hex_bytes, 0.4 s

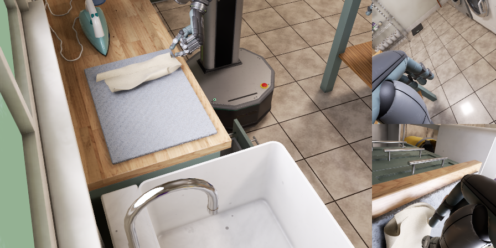R -66 943 1260, -81 49 -31, 53 42 -73, 6, tips 18 38 148, 18 73 149, 8 52 89, -12 48 78, -25 46 71. L 705 873 1314, 0 100 0, -34 0 94, 114, tips 18 13 147, 25 -124 148, 5 -124 149, -15 -125 145, -33 -123 122. Camera 1879, -2 73 68, 100 3 0

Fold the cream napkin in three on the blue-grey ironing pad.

7897B57F285D8B7919E447FE7B58017F484E8008008008008008008008008008007FF800800800800800000800800800800800800800800800800800800800800800
